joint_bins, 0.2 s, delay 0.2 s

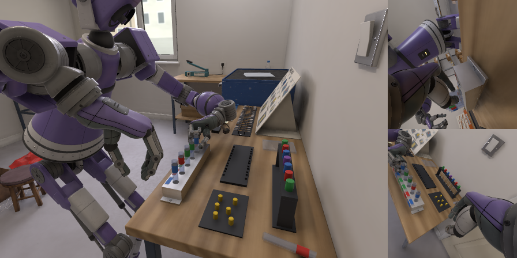R joints 97 102 -61 138 -88 54 -171, 376 -286 984, 0 0 -100, 87 50 0, 19, tips 15 30 125, 21 64 125, 4 64 125, -12 64 122. L joints 57 49 -43 101 128 -83 -167, 373 71 859, 17 -93 -32, 98 17 1, 5, tips 15 -32 124, 16 -59 126, 7 -44 64, -10 -43 57. Torso joints 380. Base. Camera 588 -564 1190, -31 88 -37, 95 32 -2

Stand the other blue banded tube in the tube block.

128 128 128 128 128 128 128 52 128 128 128 128 128 128 128 128 128 128 128 128 126 129 129 130 127 131 129 18 128 130 128 128 125 128 128 128 128 128 128 127 128 128 128 128
